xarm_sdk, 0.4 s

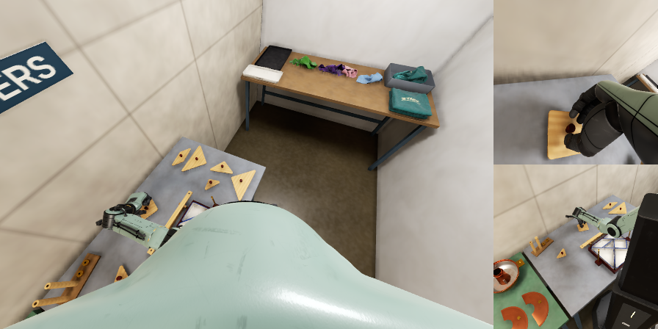R 396 567 863, 0 0 -100, 99 15 0, 31, tips 19 31 149, 31 82 150, 8 82 150, -13 48 80. Base. Camera 99 -1 1766, 54 -1 -84, -1 -100 0
arm.set_servo_cartesian([395.5, 566.7, 863.3, -179.9, 0.1, 98.7])
arm.set_gripper_position(231)
arm.move_thumb(19.0, 31.2, 148.8)
arm.move_index(30.8, 81.7, 149.7)
arm.move_middle(7.9, 81.5, 149.7)
arm.move_ring(-13.4, 48.5, 79.8)
base.move(0.0, 0.0, 0.0)

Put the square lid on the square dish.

arm.set_servo_cartesian([393.1, 566.6, 851.5, -180.0, 0.0, 98.7])
arm.set_gripper_position(232)
arm.move_thumb(19.1, 31.0, 148.8)
arm.move_middle(7.9, 81.6, 149.7)
arm.move_ring(-13.4, 48.5, 79.5)
base.move(0.2, 0.0, 0.0)
